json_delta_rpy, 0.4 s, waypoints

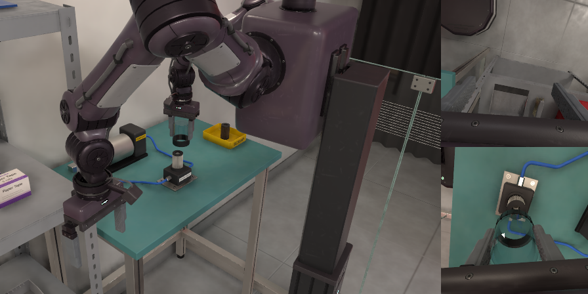R 466 -174 177, 0 0 -100, 98 21 0, 55. L 240 441 257, 0 0 -100, 0 100 0, 110. Base. Camera -259 899 831, 41 -78 -47, -87 -50 6

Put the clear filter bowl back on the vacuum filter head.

{"right": {"position": {"x": -0.2, "y": 18.6, "z": -16.3}, "rotation": {"roll": 0.1, "pitch": 0.1, "yaw": -1.0}, "grip": 0.42}, "left": {"position": {"x": -0.4, "y": -0.5, "z": 0.4}, "rotation": {"roll": 0.1, "pitch": -0.1, "yaw": 0.0}}}
